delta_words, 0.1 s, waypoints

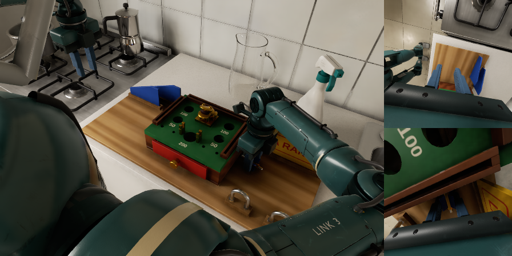R 173 578 474, 0 100 0, 70 0 71, 29. L -280 397 648, 0 100 0, 55 0 84, 31. Base. Camera 1515, 1 69 72, 100 -2 0

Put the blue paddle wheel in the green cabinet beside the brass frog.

R up 20 close 29 L right 1 near 1 tipaway 0 B500500500
